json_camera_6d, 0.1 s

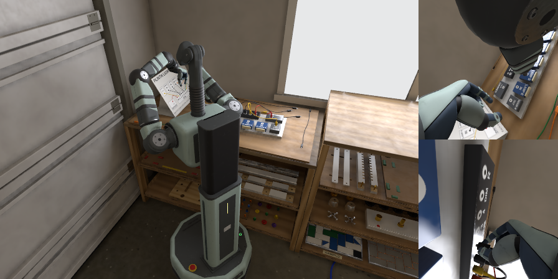R 203 -197 1840, 76 59 29, 19 -62 76, 0, tips 12 31 103, 13 49 106, 6 38 53, -8 36 47. L -155 -330 1611, 3 81 58, -59 48 -65, 13, tips 13 -21 104, 13 -57 105, 5 -37 62, -9 -34 55. Base. Camera 996, -3 -81 -58
{"right": {"position": [0.203, -0.197, 1.840], "rotation": [-0.628, 0.518, 0.581, 0.189, -0.623, 0.759], "gripper": 0.000, "thumb": [0.012, 0.031, 0.103], "index": [0.013, 0.049, 0.106], "middle": [0.006, 0.038, 0.053], "ring": [-0.008, 0.036, 0.047]}, "left": {"position": [-0.155, -0.330, 1.611], "rotation": [0.806, 0.324, -0.496, -0.591, 0.482, -0.647], "gripper": 0.013, "thumb": [0.013, -0.021, 0.104], "index": [0.013, -0.057, 0.105], "middle": [0.005, -0.037, 0.062], "ring": [-0.009, -0.034, 0.055]}, "base": [0.000, 0.000, 0.000]}

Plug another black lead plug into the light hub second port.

{"right": {"position": [0.204, -0.190, 1.841], "rotation": [-0.633, 0.520, 0.574, 0.191, -0.613, 0.766], "gripper": 0.000, "thumb": [0.018, 0.056, 0.091], "index": [0.020, 0.019, 0.089], "middle": [0.006, 0.038, 0.053], "ring": [-0.008, 0.035, 0.048]}, "left": {"position": [-0.154, -0.331, 1.612], "rotation": [0.807, 0.324, -0.494, -0.590, 0.482, -0.647], "gripper": 0.013, "thumb": [0.013, -0.021, 0.105], "index": [0.013, -0.058, 0.105], "middle": [0.005, -0.037, 0.062], "ring": [-0.009, -0.034, 0.055]}, "base": [0.000, 0.000, 0.000]}
